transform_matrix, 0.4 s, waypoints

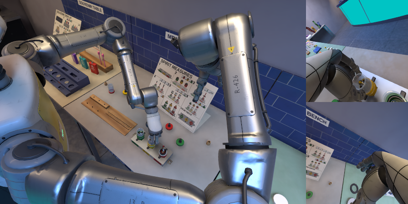R 600 -207 500, 0 0 -100, 100 0 0, 104, tips 9 -10 133, 25 112 135, 7 113 135, -11 113 131. L 480 -47 94, 0 -1 -100, 21 98 -1, 32, tips 14 -25 134, 26 -75 136, 7 -72 135, -12 -46 60. Base. Camera 226 -494 892, 35 60 -72, 87 -49 1
right matrix: 0.000 1.000 -0.002 0.600 1.000 0.000 0.000 -0.207 0.000 -0.002 -1.000 0.500; gripper: 0.104; thumb: 0.009 -0.010 0.133; index: 0.025 0.112 0.135; middle: 0.007 0.113 0.135; ring: -0.011 0.113 0.131
left matrix: -0.977 0.214 0.002 0.480 0.214 0.977 -0.007 -0.047 -0.004 -0.006 -1.000 0.094; gripper: 0.032; thumb: 0.014 -0.025 0.134; index: 0.026 -0.075 0.136; middle: 0.007 -0.072 0.135; ring: -0.012 -0.046 0.060
base: 0.000 0.000 0.000

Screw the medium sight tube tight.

left matrix: -0.977 0.215 0.004 0.481 0.215 0.977 -0.002 -0.047 -0.005 -0.001 -1.000 0.094; gripper: 0.038; thumb: 0.014 -0.021 0.134; index: 0.026 -0.078 0.136; middle: 0.007 -0.076 0.135
